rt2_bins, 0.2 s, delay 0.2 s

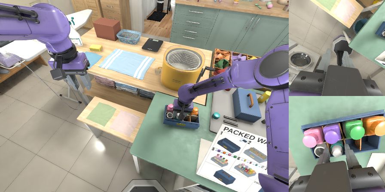R 501 -200 79, 0 0 -100, -16 -99 0, 43. L 449 226 391, 0 -1 -100, 0 -100 1, 35. Base. Head 0 52. Camera 125 0 741, 62 0 -79, 0 -100 0

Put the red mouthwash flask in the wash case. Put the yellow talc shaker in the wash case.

0 128 128 131 128 128 128 136 128 128 128 128 128 128 161 128 128 128 128 128
